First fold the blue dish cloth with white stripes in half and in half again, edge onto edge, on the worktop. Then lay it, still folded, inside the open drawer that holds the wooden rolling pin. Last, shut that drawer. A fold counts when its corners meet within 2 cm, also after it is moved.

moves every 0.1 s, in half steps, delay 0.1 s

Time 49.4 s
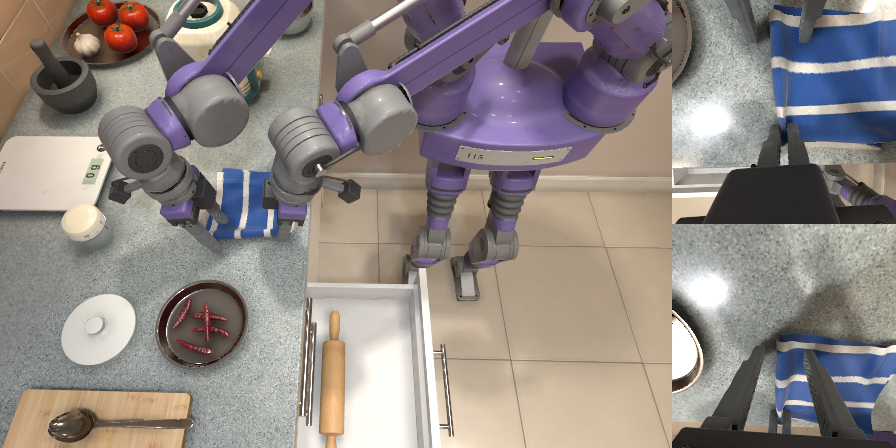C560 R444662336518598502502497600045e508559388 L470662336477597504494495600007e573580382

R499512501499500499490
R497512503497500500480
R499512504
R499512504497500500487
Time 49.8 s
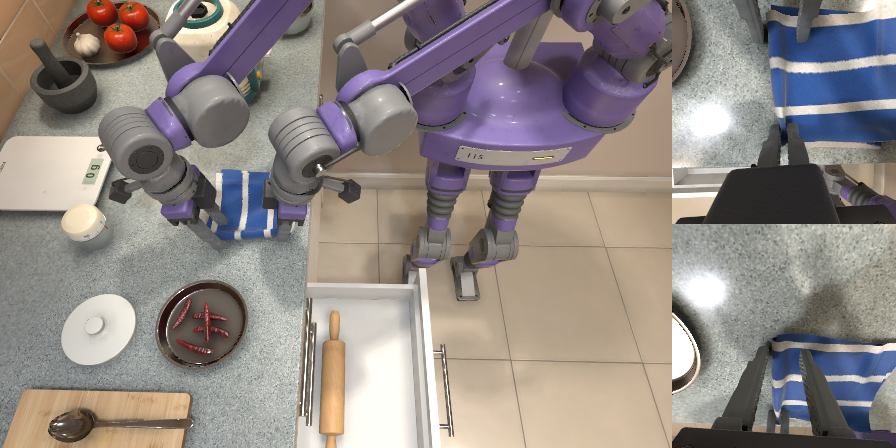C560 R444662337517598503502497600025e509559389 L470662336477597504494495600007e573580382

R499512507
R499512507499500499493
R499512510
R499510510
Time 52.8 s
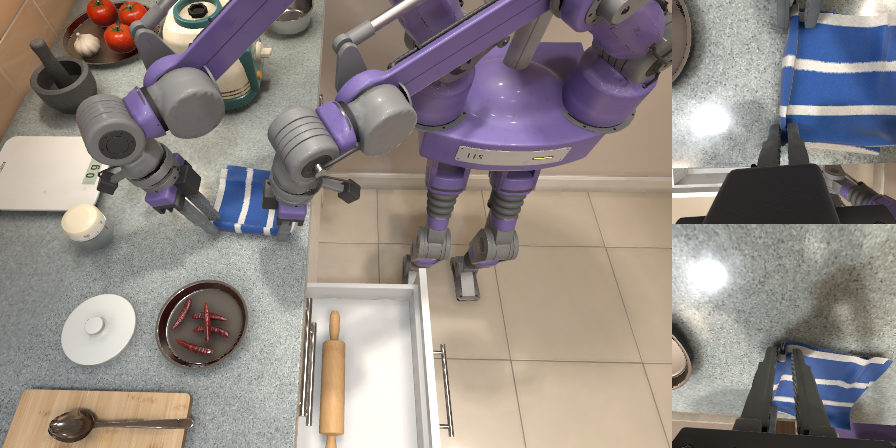C560 R439661341533594500501500600016e499565388 L470662336477597504495494600007e573580382

hold
hold
hold
hold
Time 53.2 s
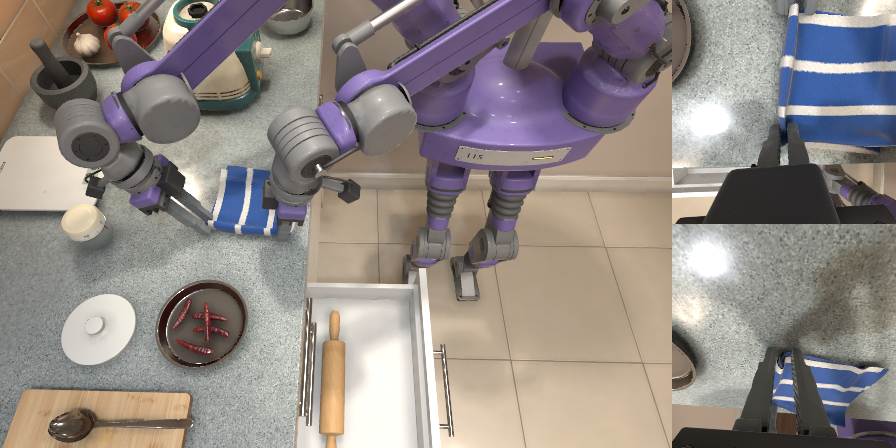C560 R438662341537593499501500600016e497566388 L470662336477597504495494600007e573580382

hold
hold
R499502499
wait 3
R510500499
R517498497500500500492
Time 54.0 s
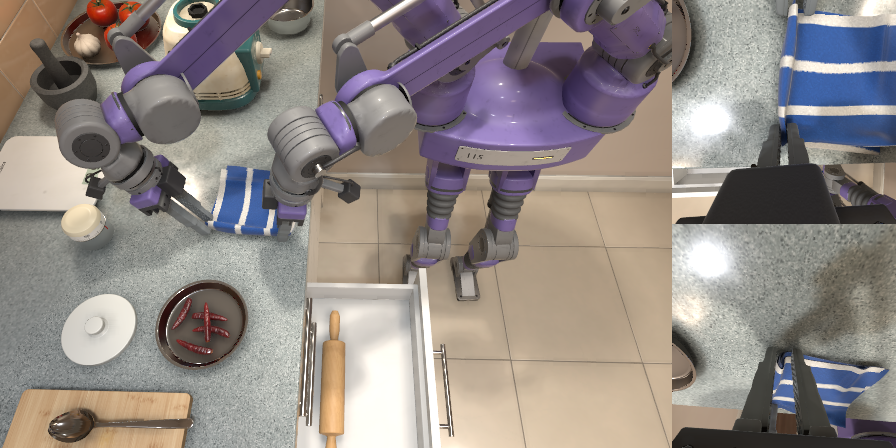C560 R438662340537593499501500600016e498566388 L470662336477597504495494600007e573580382

R513500499
R504500499500500503492
R500502500500500503495
R499502499500500503500
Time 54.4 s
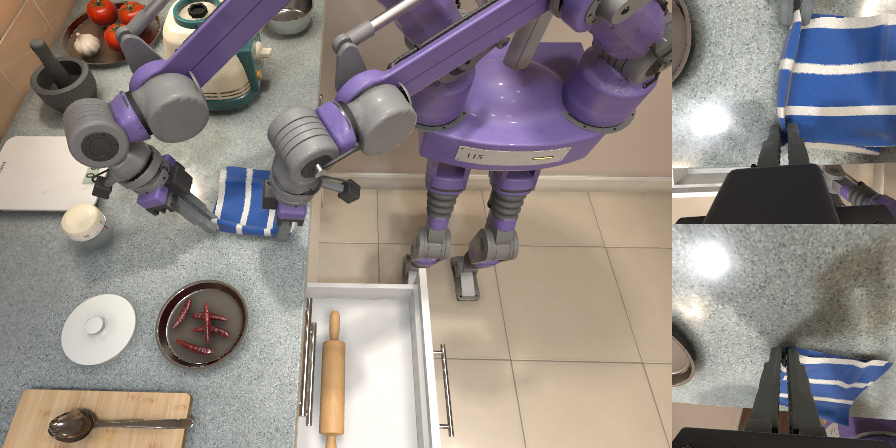C560 R440661340536593499501501600004e499564388 L470662336477597504495494600007e573580382

R497502500
R497500500500500503500
hold
hold
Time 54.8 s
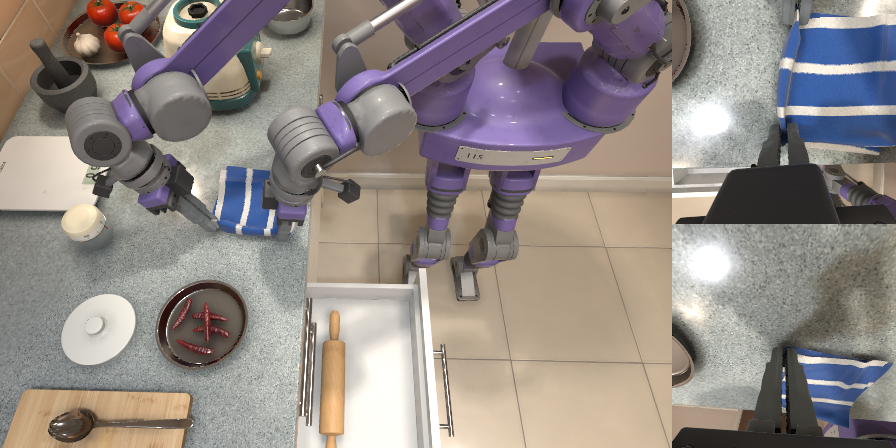C560 R440661340534594499501501600004e500564388 L470662336477597504495494600007e573580382

hold
R501492501 L497494500
R503480506 L496476504
R503458511 L499452513501500501500
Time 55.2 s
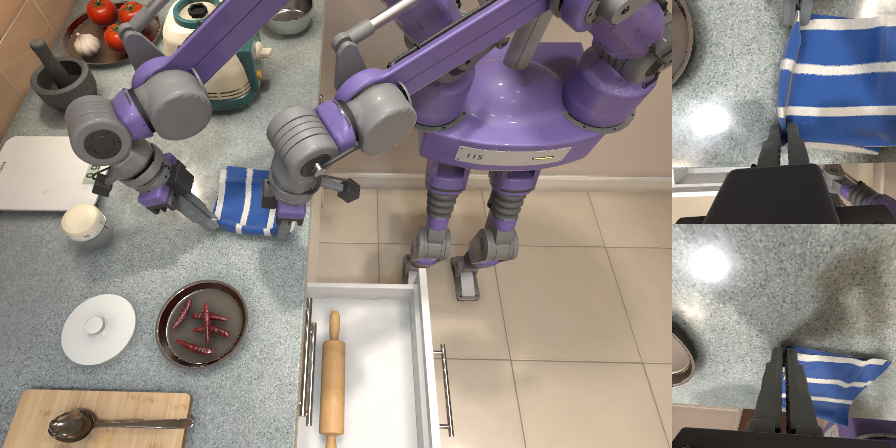C560 R440660341535594499501501600004e501563389 L470660336477597504494495600007e574579382

R503436517 L503432517
R503420517 L504418516500500503500
R503414514 L503414514
R501412507 L500412508500500503500
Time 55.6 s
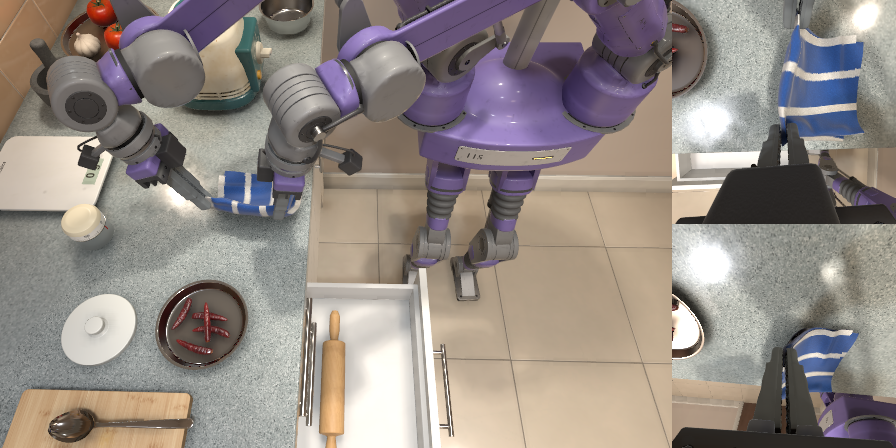C560 R441644344534594499501501600004e506558393 L470644340476597505495494600007e577574385

R500414503 L500412503
R504418501500504500500 L504418496500502503500
R513428501500508500500 L510428493500506503500
R524448501500514500500 L520448489501512501500
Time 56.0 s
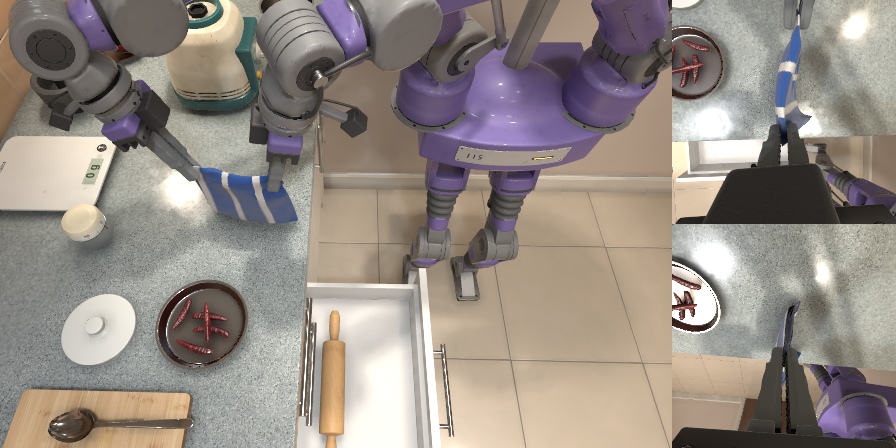C560 R442626344534594498504500600004e511555396 L471626339475597505497494600007e578572386

R535468501501518501500 L528468483500518500500
R548484500501524501500 L540486475499524499500
R558494499500528503500 L550496470500528497500
R564500499500530503500 L555500470500530497500
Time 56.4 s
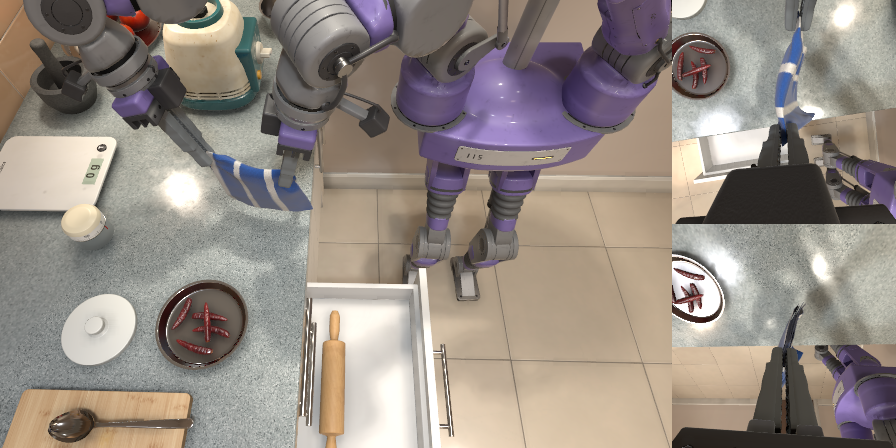C560 R451622344532594493521500598004e521550401 L479622335477597509513494599007e582571383

R568502500501530501500 L558500470499530499500
R571500497501530501500 L557502472497530497500
R571500497501530501500 L555500470499530496500
R571500497501530501500 L555500470499530496500
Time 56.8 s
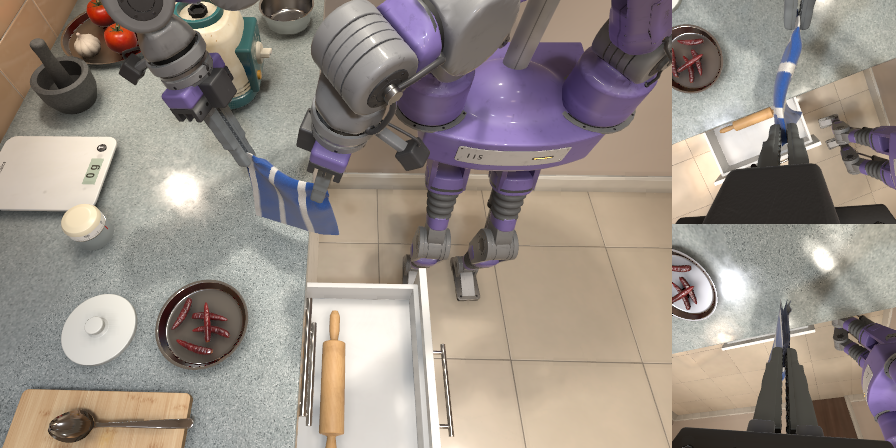C560 R466622344528595487542500591004e535546408 L491622328481597513535495594007e587568381

R571500497501530501500 L554500472497530497495
R572500496501530501500 L552502473499530499500
R574500494501530501500 L552502473499530499500
R574504494501530501500 L551504472497530497500
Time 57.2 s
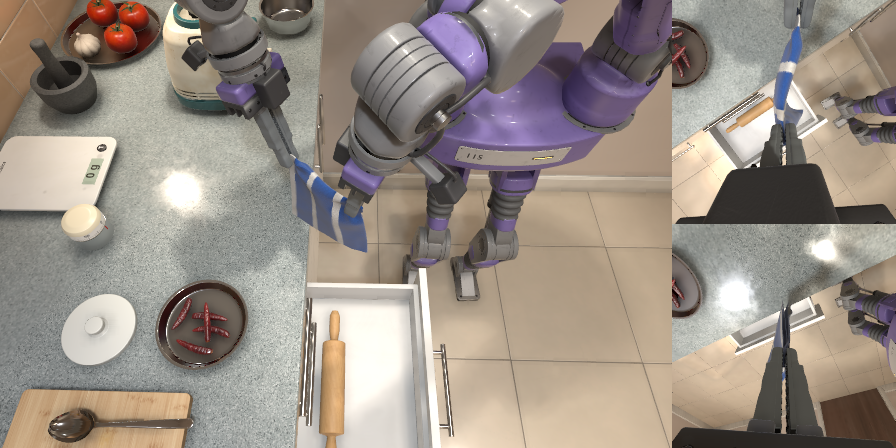C560 R482622343523596483561500580004e548545417 L503622322485598515555495584004e591566380

R574510494503530500500 L552510473499530496500
R575522493504530499500 L551524475499530496500
R576536492504530499500 L551538475500530494500
R576554492506530497500 L550552476501532493500
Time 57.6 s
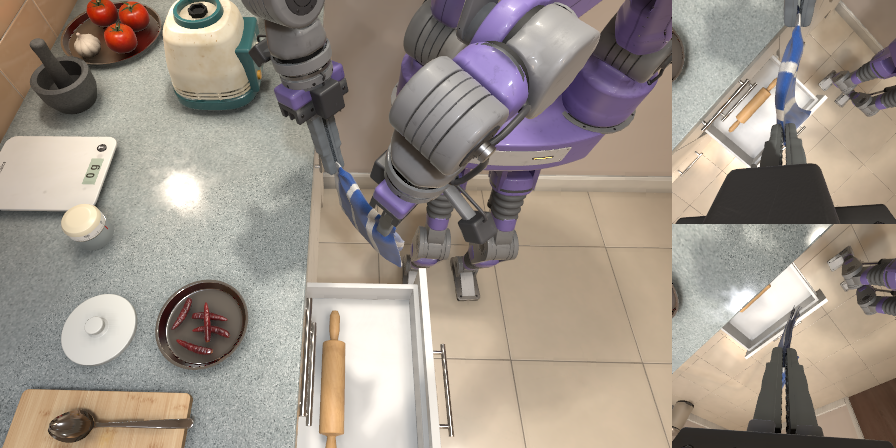C560 R496625342520596481575498566004e555545425 L512626317491598517570494572004e594565378

R576566492507530493500 L550564476500532492500
R575572490506530492500 L548572477501530490500
R575572490506530492500 L547576479500530489500
R571574492506530492500 L541576482500530489500
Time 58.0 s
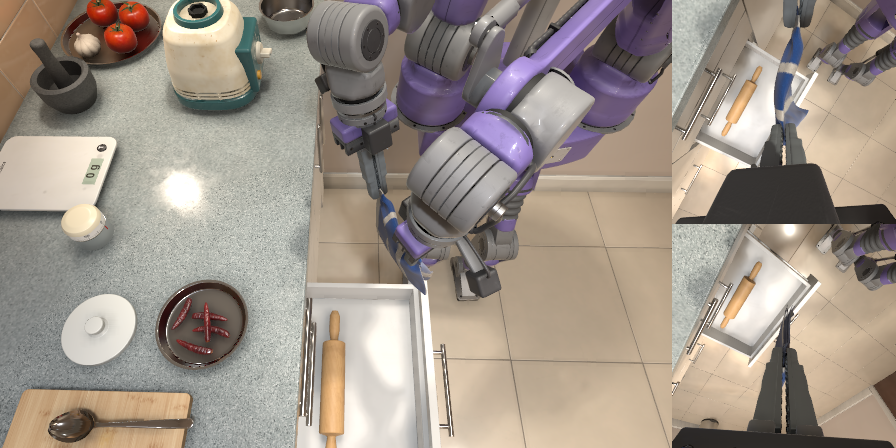C560 R514641340519596481588491546004e555546432 L524642312502598518585488552004e594567375

R564574493506530489500 L533574484500530489500
R551574494506530489500 L521574487500530489500
R540570494504530490500 L510572490499530490500
R528562497503526492500 L500562494497528492500
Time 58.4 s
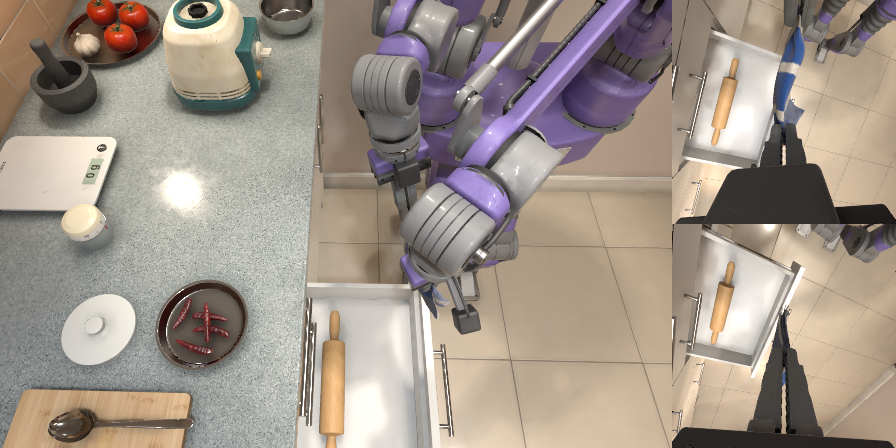C560 R525655338522596480595484528003e551545430 L529656309512598517592482534004e592571372

R517550500504522493500 L496550499499524493500
R510534501503516494500 L494534500499516496500
R506520500501510496500 L494522500499510496500
R503508500 L497510500
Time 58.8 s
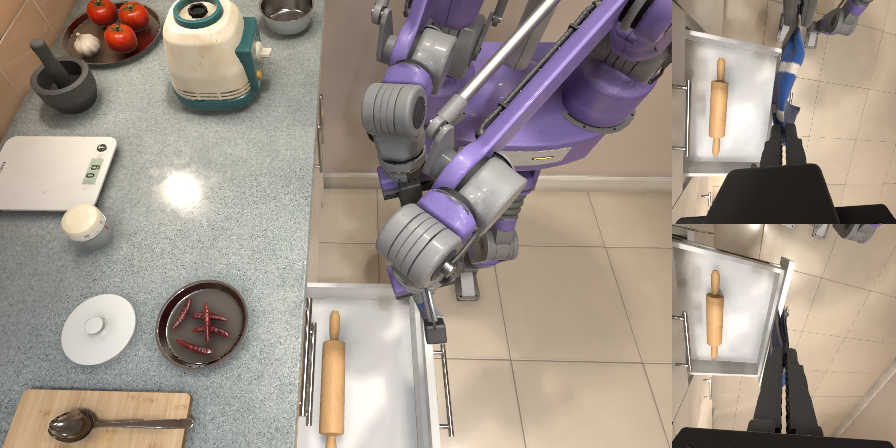C560 R528665338523595479597479513003e547545421 L528665309520597513596478520004e587576370

R500502500 L500502500500502500500
hold
L500500500
hold
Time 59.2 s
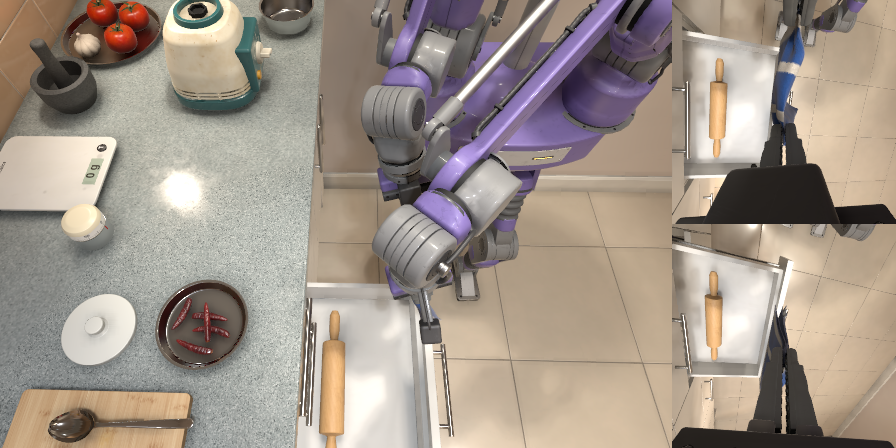C560 R528665338524595479597479512003e547545421 L528666309520597513596478519004e587576370

hold
hold
hold
hold
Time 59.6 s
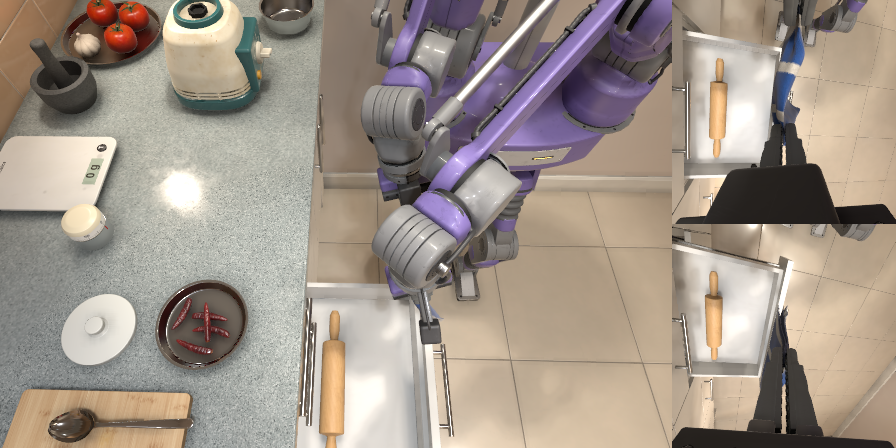C560 R528665338524595479597479513003e547545421 L528666309520597513596478519004e587576370

hold
hold
hold
hold
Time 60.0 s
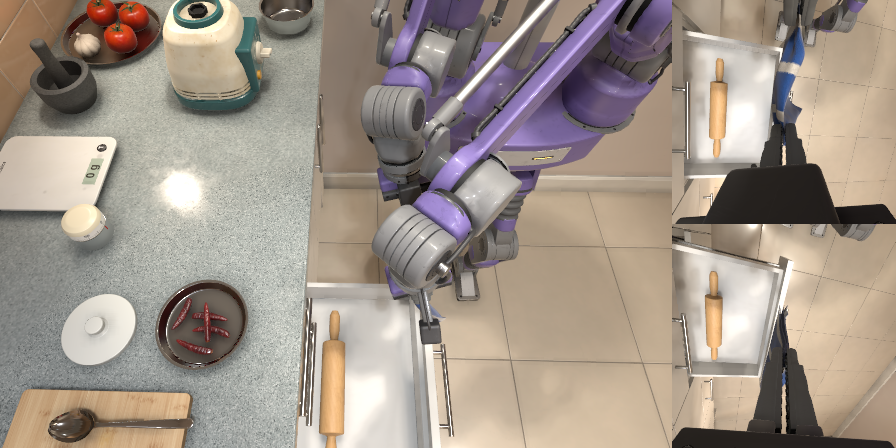C560 R528665338524595479597479513003e547545421 L528666309520597513596478519004e587576370

hold
hold
hold
hold
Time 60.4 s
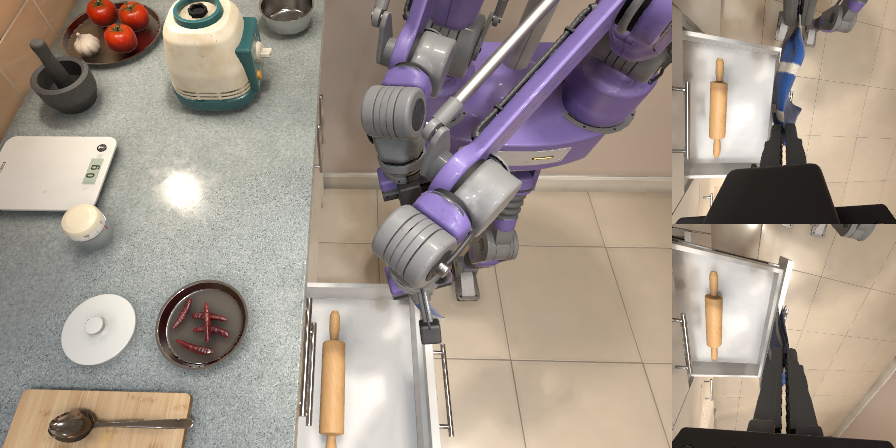C560 R528665338524595479597479513003e547545421 L528666309520597513596478519004e587576370

hold
R487500501 L486500500
R473500501 L472500500
R466500500 L465500501
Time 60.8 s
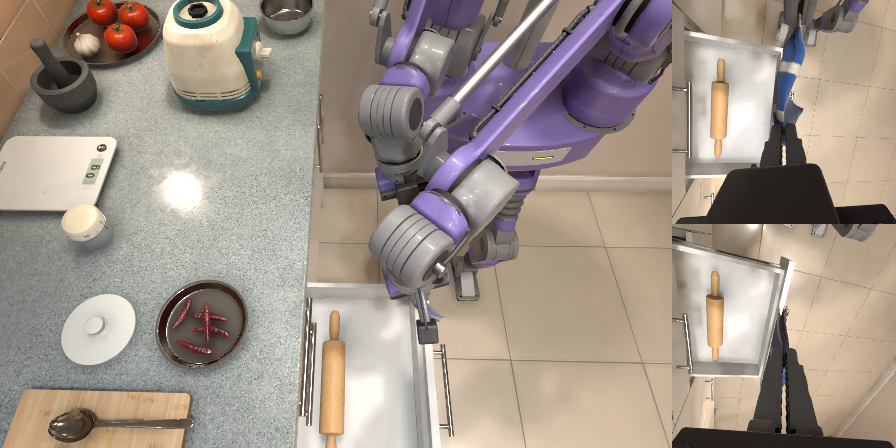C560 R526665338524595478597479513003e547545420 L525666309520597513596478519004e585578369

R466500500 L467500501
R479500501 L480500500
hold
R500500500 L500500500
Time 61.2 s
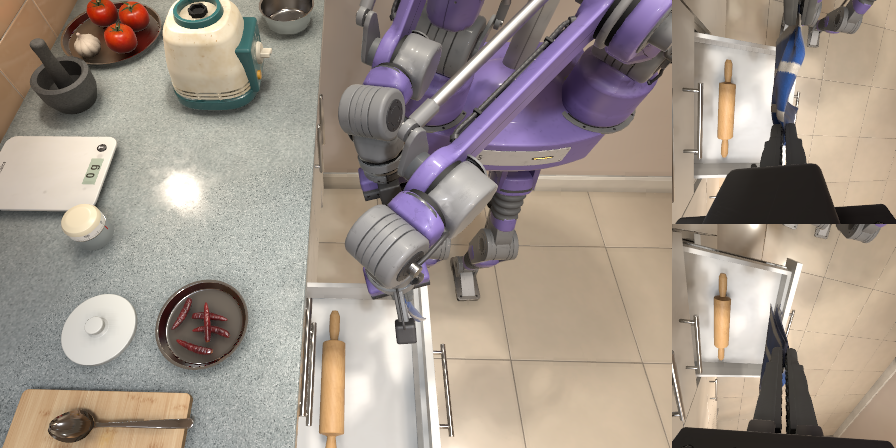C560 R521665338524595479597479513003e546545418 L521666309520597513596478519004e583581369

hold
hold
R500504500 L499504501
R501512504501500501500e500510503 L501512504e500514503
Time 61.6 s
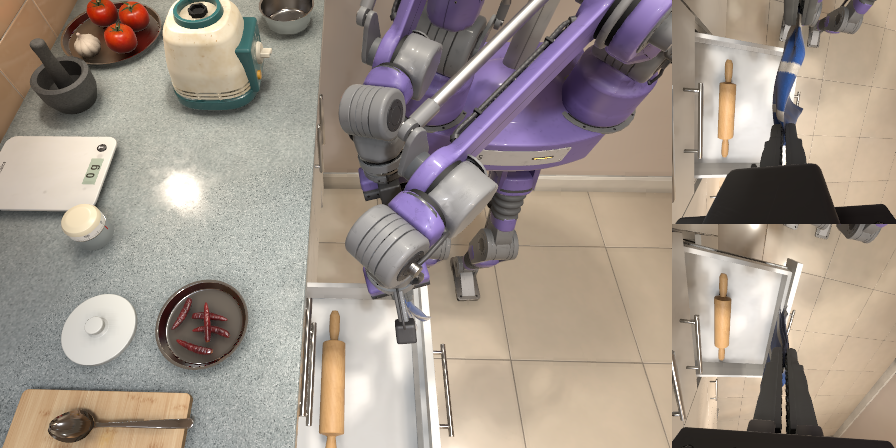C560 R521666338524595479597479513003e546545418 L521666309520597513596478519004e583581369

R500522506e503522508 L500524506e501532507
R499534507e501536513 L500536506e501554510
R499538504e501546513 L499538504500500500500e501564510
R500546500e500550508 L500546500e500568508
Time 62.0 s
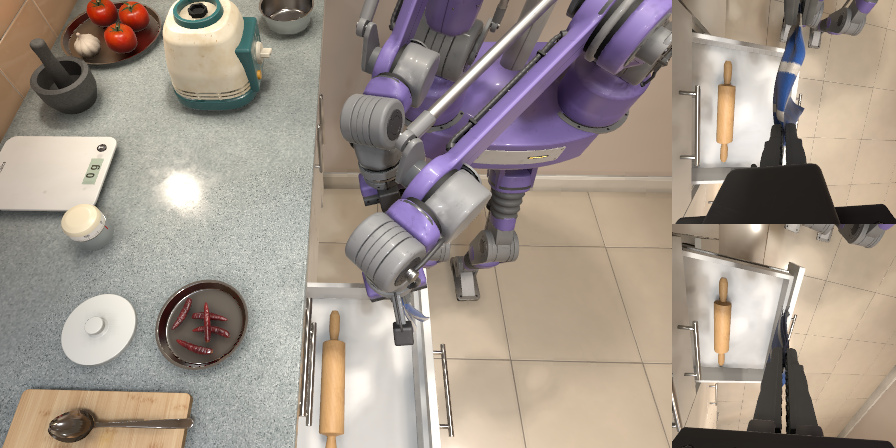C560 R521673340523595480597479513003e546551419 L520674311520597513596478519004e583591371

R501550496e499548504 L501550496e499566507
R500548494e499548501 L501548496e500562506
R500542497e500546506 L500542497e500560506
R500538497e501546507 L500538497e499556504
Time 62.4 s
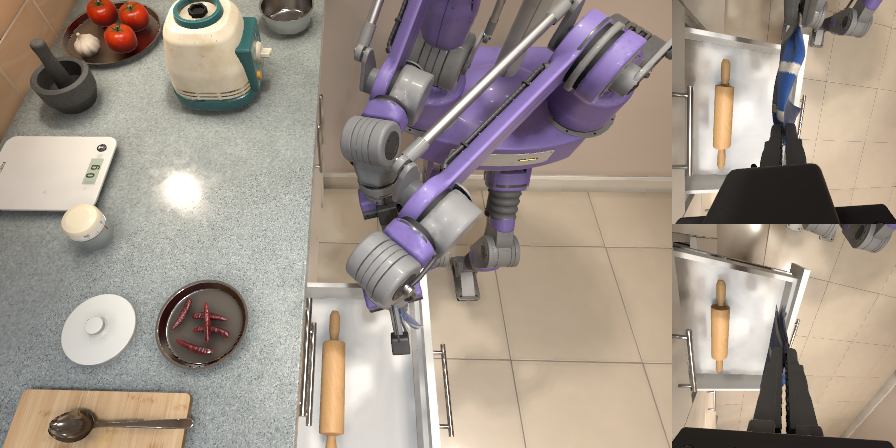C560 R521683339523595479597479513003e545562420 L521684310519597514596478519004e583604372

R500540497e501544504 L500538497e499554504
R500538497e501542504 L500538497e499550504
R501540499e500540503 L499540499e500548503
R501538499e499538501 L500538500e500544503
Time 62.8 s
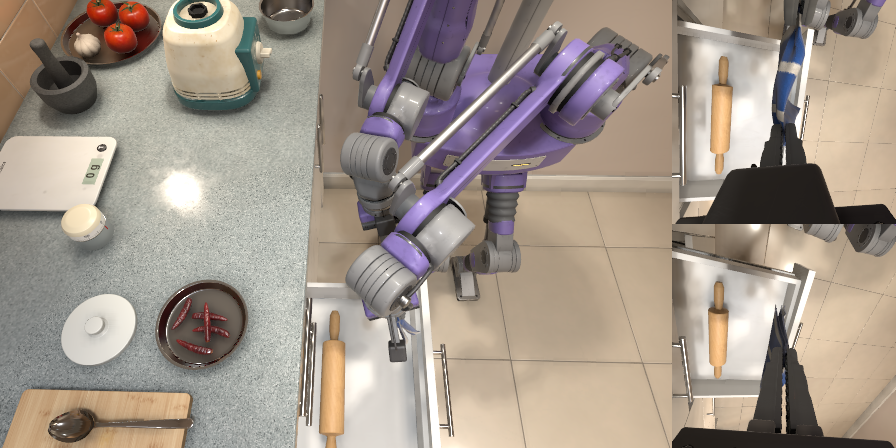C560 R521692339523595479597479513003e545571421 L521692309520597514596478519004e582616373

R499538499e500538500 L501538499e500544503
R499538499e501540501 L500538497e500544503
R500538500e501538501 L500538497e499544501
R501540499e500538500 L500540500e501540501
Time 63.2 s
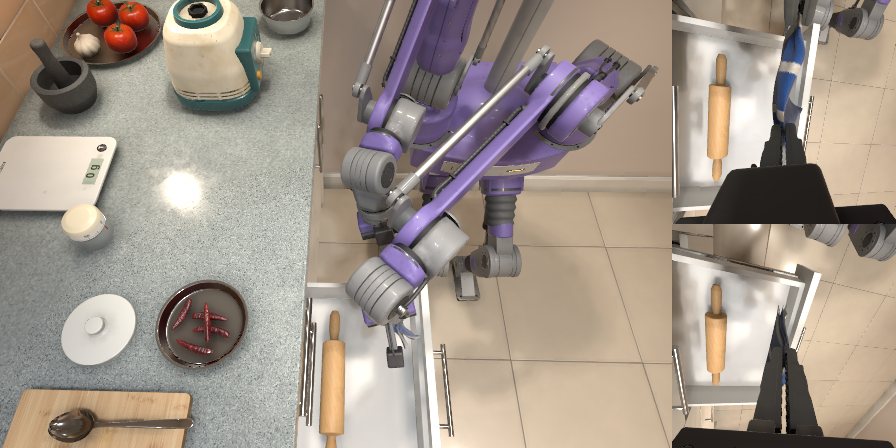C560 R521700339523595479597479513003e545579421 L521700309519597514596478519004e582625373

R500538500e500538500 L500538500e501538501
R499536499e501538501 L500536500e501538501
R499538499e501538501 L500538500e500540500
R500540500e503540500 L501540499e500540500
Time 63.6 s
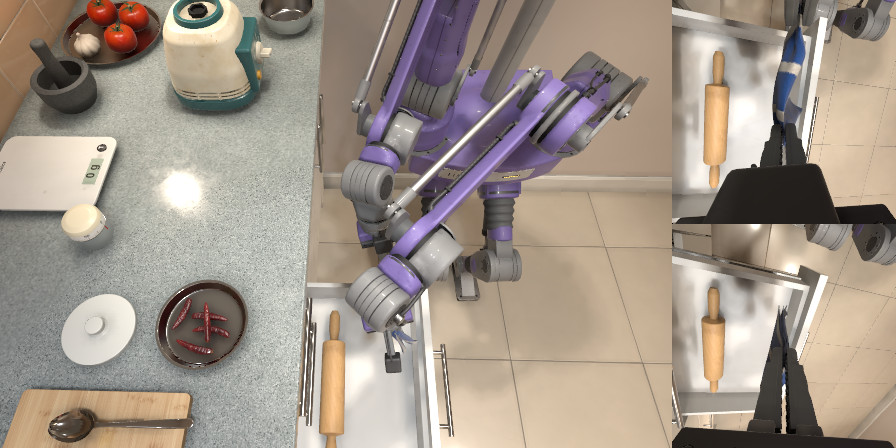C560 R521708338523595479597479513003e545587420 L521709309519597513596478519004e582633373

R500540500e503540500 L501540499e501540499
R500540500e504542501 L500540500e501540499
R500540500e504542501 L500540500e501540499
R500540500e506542503 L499540499e501540499
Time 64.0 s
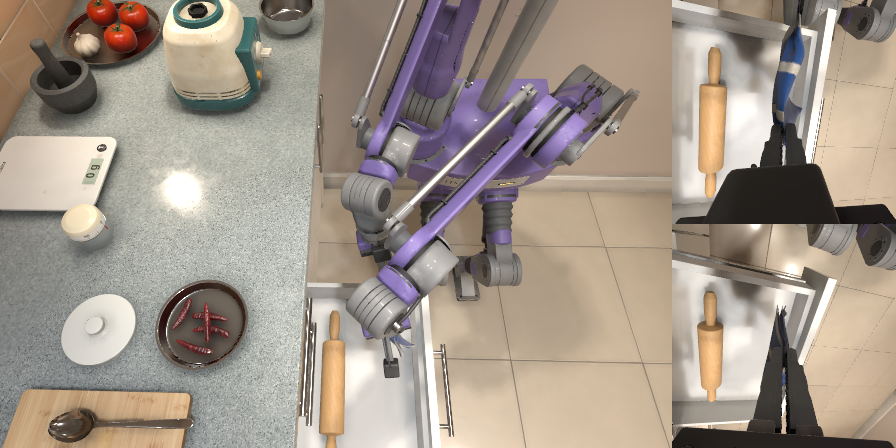C560 R521717338523595479597479513003e546595420 L521717309520597514596478519004e582642373

R501536499e506540503 L499536499e501536499
R501528499e510540510 L500528500e503532500
R500518500e513536516 L500518500e504524501
Re508522511 Le504514501
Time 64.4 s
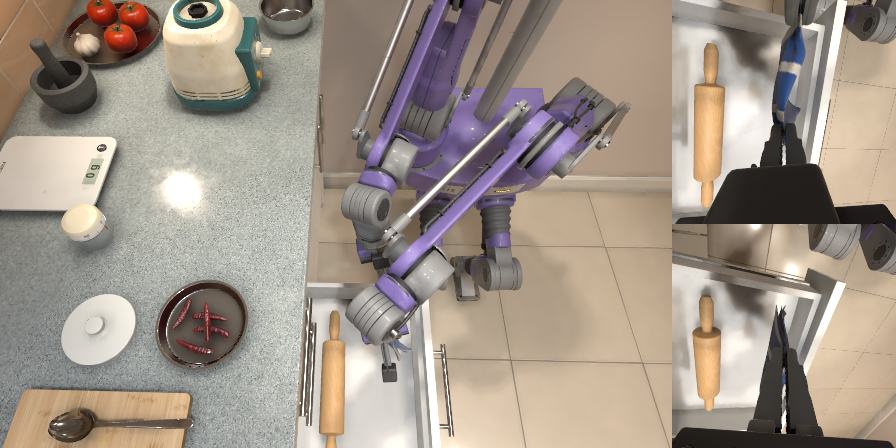C560 R521723338523595479597479513003e548603422 L521723309519597514596478519004e583649372

hold
hold
hold
hold
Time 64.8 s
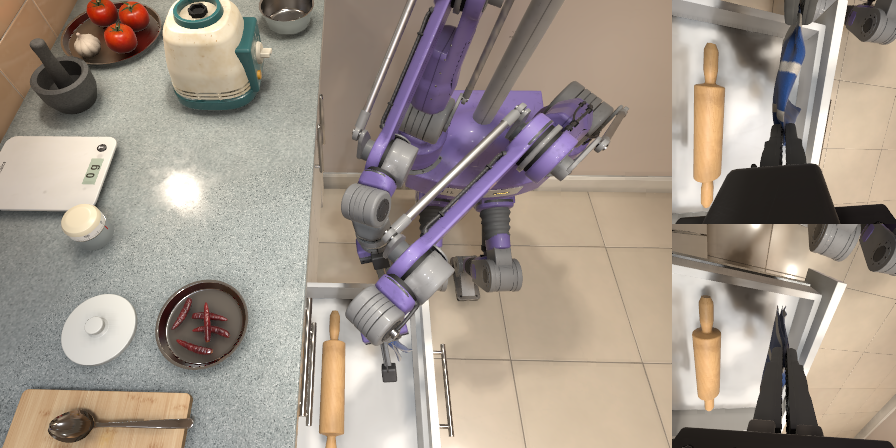C560 R521723338523595479597479513003e548604422 L521723309519597513596478519004e583650372

hold
hold
hold
R514516497500506500500 L510516499499504501500
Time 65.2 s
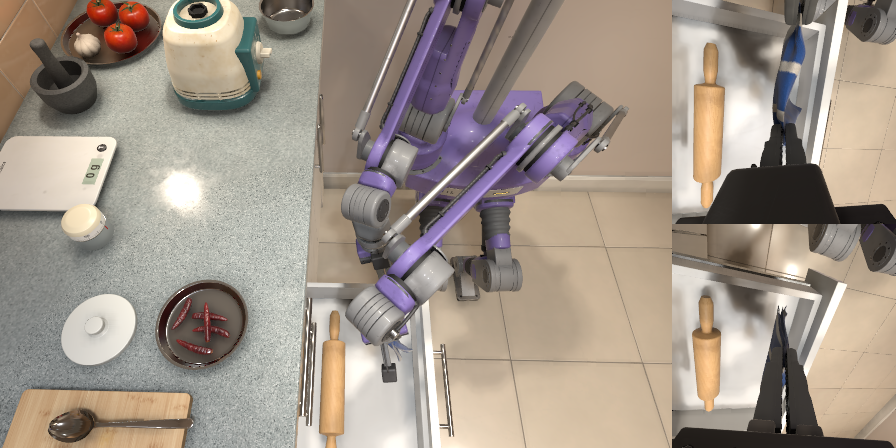C560 R521723338523595479597479513003e548604422 L521723309519597514596478519004e583650372

R527532496500508500500 L520532497499508501500
R534538494499510501500 L527538496499510501500
R534538494499510501500 L525538494499510501500
R533538496501510501500 L523540494499510501500
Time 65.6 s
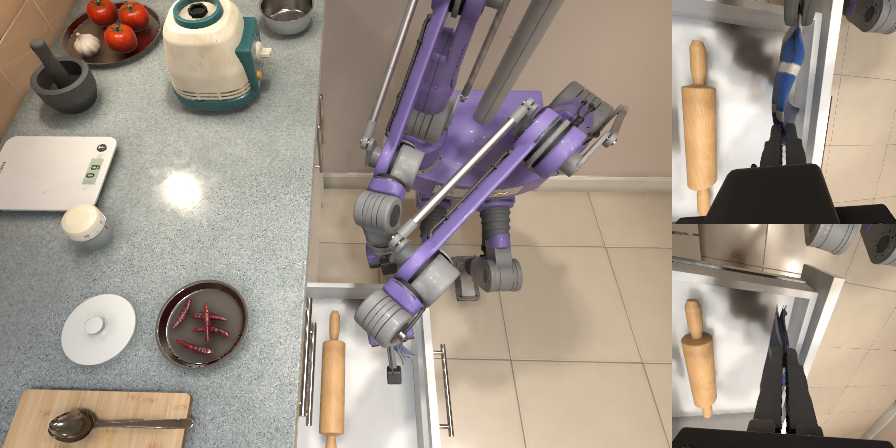C560 R527730337521595477598480506003e546604419 L525731308519598511597480513004e586646372

R525540494501508501500 L517542494499508501500
R501546496501504504500 L497546497500502503500
R476550499500498506500 L476550499501496507500
R458552500500492508500 L463552500500492508500
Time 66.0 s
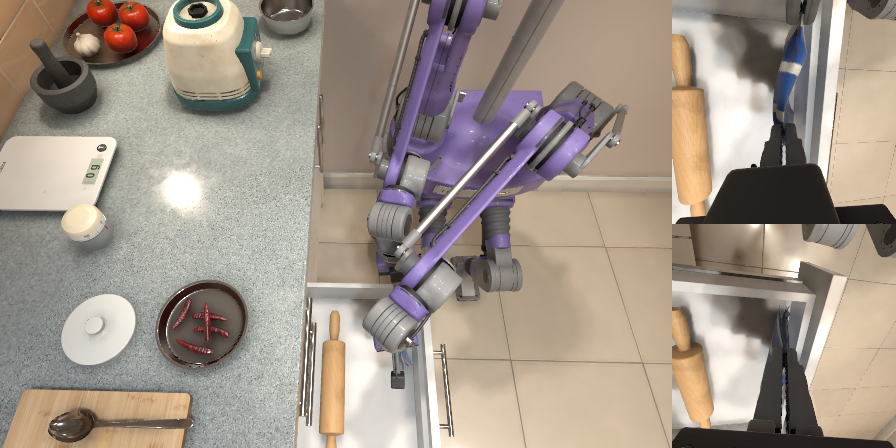C560 R528740336518596477598483504003e542606410 L525740307516598511598482512004e585649371

R448554501501490510500 L458554500500492508500
R446554503501492510500 L456552501501492510500
R448552501501492510500 L458552500501490510500
R448550501501490510500 L458550500500488511500
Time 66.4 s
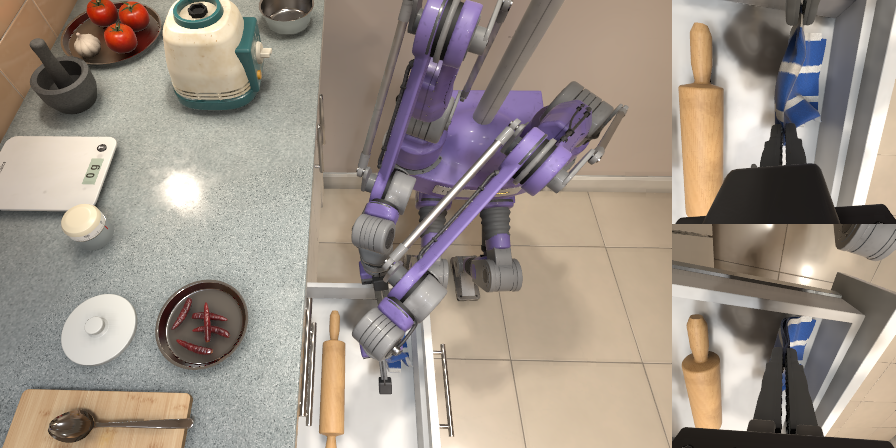C560 R517751337513597478599489510003e536611396 L516751307509599512598489518004e581658369

R451550501500488511500 L459548501500488511500
R453544501501492510500 L462544501500492511500
R459538501501496510500 L466538500500496508500
R463534500500498508500 L469532500499498507500
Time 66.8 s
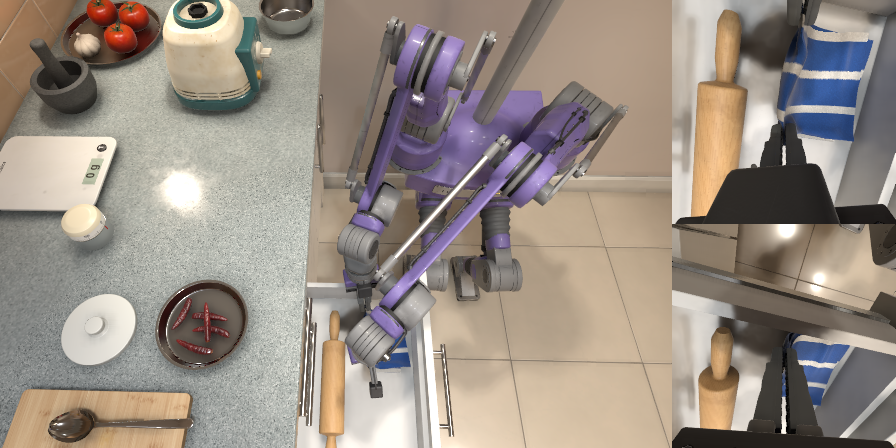C560 R508760337507598479599496516003e529618386 L508761307501599512597496524004e578666368

R467532501500496508515 L473528501499498507515
R480516500 L483516500
R492502500 L493502499
R499496501
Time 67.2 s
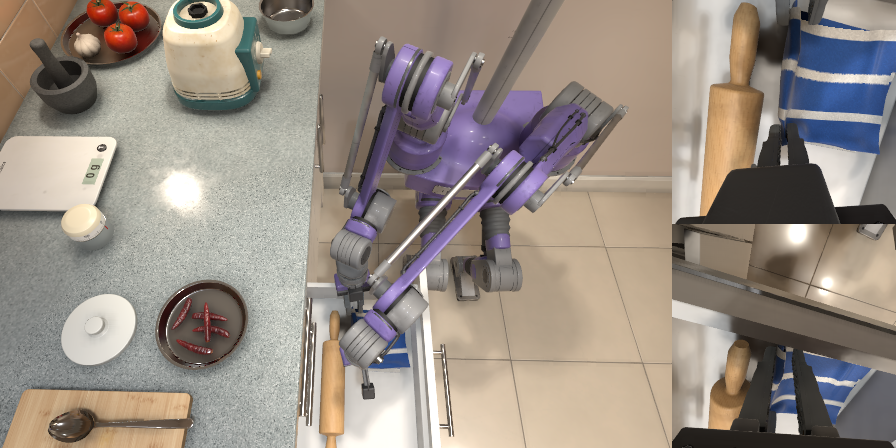C560 R503764337504598479598500518018e526621383 L504764307498599512597499525019e577669368

R500498500
hold
hold
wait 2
R500474500 L501474501
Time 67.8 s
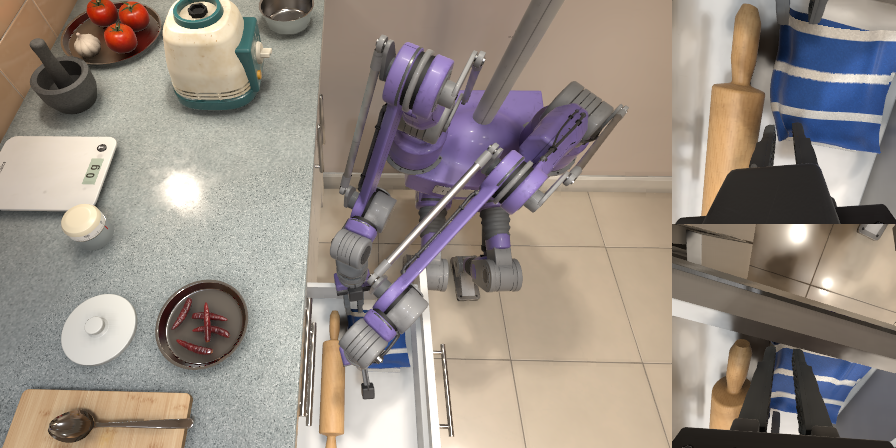C560 R503764337504598479598500518018e526621383 L504764307498599512597499525019e577669368

R501448501500500500503 L501448501
R508432503 L507432501
R516430499 L514428500500500500503
R525426497 L527424499
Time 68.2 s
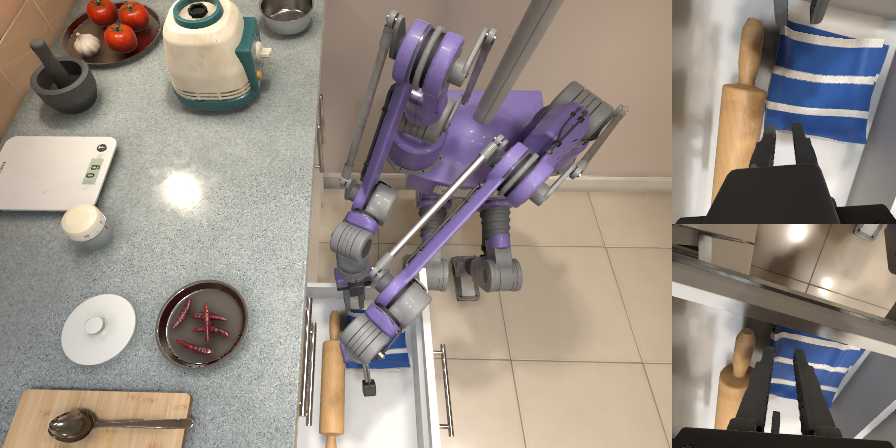C560 R504753337504598480598500518021e534612395 L505753308498599512597499525019e579661369

R535422499 L537422500
R542420500 L542420500
R541422499 L541422501
R537430500 L537430500
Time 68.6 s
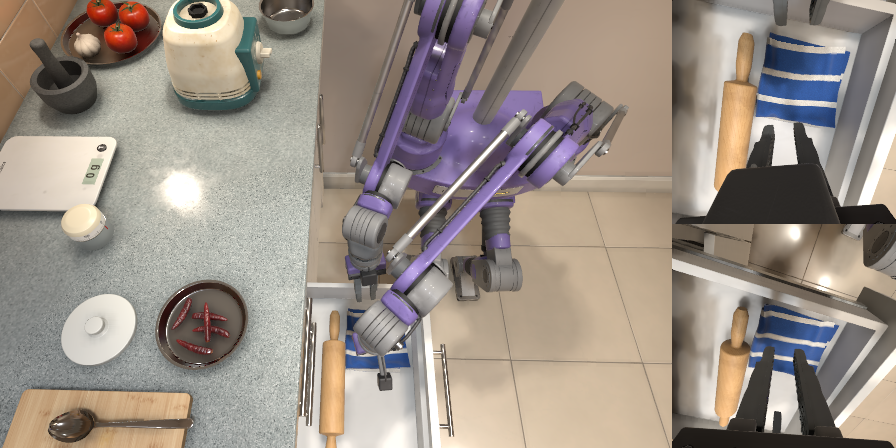C560 R510738337504598480598500518021e542606409 L512738307498599512597499525022e585650371

R530444499 L530442499
R518468499 L518468499
L506490500
hold
